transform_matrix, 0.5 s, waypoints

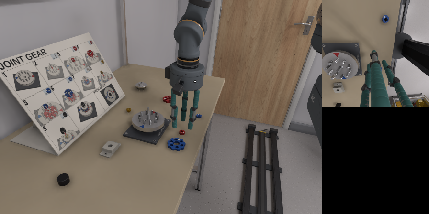R 453 -160 46, 0 0 -100, -73 -68 0, 44. Base. Camera 299 458 464, 31 -81 -50, -93 -37 2
matrix: 0.684 -0.730 -0.001 0.453 -0.730 -0.684 -0.003 -0.160 0.001 0.002 -1.000 0.046; gripper: 0.044
base: 0.000 0.000 0.000

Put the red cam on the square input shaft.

matrix: 0.840 -0.542 0.000 0.452 -0.542 -0.840 0.004 -0.159 -0.002 -0.004 -1.000 0.015; gripper: 0.015
